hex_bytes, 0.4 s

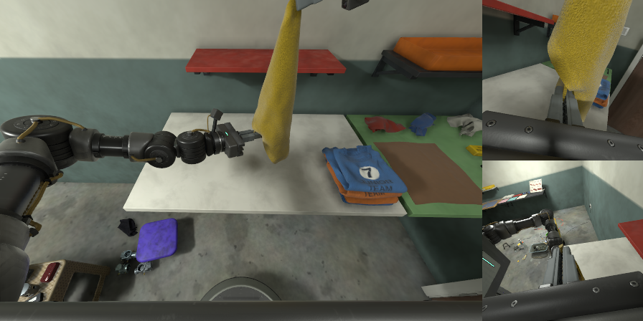R 112 43 432, -93 36 -6, -7 0 100, 4. L 51 361 432, 90 12 42, 42 0 -91, 3. Base. Head 0 49. Camera 1392, 0 75 66, 100 0 0

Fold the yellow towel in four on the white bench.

800800800800800800FCA800800800800800800FFF800800800800800
